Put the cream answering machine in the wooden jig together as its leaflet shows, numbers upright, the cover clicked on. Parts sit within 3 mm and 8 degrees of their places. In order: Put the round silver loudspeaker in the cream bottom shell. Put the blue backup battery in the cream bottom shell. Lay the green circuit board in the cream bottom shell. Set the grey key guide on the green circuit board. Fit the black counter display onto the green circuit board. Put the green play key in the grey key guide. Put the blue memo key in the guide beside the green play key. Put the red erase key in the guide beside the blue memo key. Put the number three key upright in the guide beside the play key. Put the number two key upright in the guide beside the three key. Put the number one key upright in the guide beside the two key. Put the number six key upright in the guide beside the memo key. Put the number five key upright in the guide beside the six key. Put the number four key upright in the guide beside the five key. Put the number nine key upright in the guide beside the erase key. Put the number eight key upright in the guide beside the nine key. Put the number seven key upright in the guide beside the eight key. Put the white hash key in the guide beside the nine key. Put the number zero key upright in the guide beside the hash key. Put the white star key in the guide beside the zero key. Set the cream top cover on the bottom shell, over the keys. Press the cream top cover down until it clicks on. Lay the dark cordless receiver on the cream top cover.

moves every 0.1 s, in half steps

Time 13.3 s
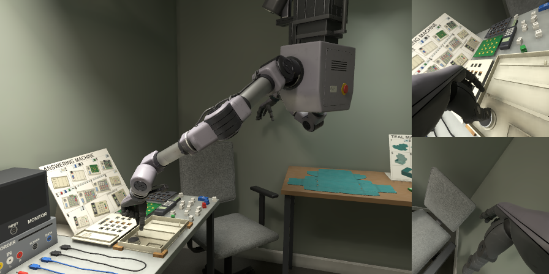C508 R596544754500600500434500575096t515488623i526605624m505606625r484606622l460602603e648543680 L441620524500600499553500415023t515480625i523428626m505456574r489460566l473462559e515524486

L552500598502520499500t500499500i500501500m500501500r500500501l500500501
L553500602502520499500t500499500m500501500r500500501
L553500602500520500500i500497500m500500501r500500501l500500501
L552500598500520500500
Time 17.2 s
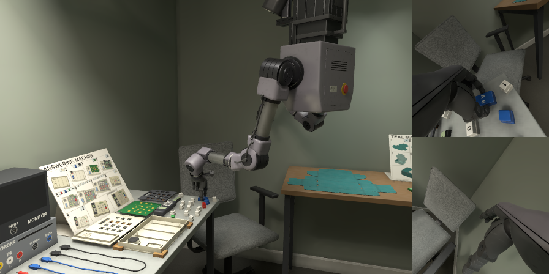C508 R596544754500600500434500575096t515488623i526605624m505606625r484606622l460602603e648543680 L497632630500600499481499402015t515474624i522433626m505456574r489460567l473462560e550567557

Lt500496500i500505500
Lt500496500i500505500
L500496500t500500499i500502500
L500476500t500496499i499505498m500500499r500500499l500500499
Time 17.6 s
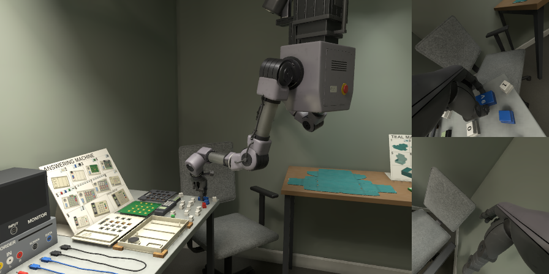C508 R596544754500600500434500575096t515488623i526605624m505606625r484606622l460602603e648543680 L497631630500600499481499402013t515474624i522435626m505456574r489460567l473462560e550567557

L500454500t501491498i499509497m500500497r500500497l500500497
L497438499t501489498i499509497
L497432497500502500500m500500497r500500497
L492428494500504500500i499510497m500500497r500500497l500500498
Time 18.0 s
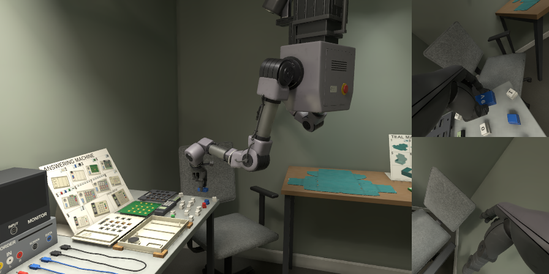C508 R596544754500600500434500575096t515488623i526605624m505606625r484606622l460602603e648543680 L496618630500600500481500402011t514472624i522436625m505456571r489460563l473462557e551568556

L488428489500506500500m500500497r500500497l500500498
L479428484499510498500m500500497r500500497l500500498
L470428477499514498500m500500497r500500497l500500498
L458434466500520500500
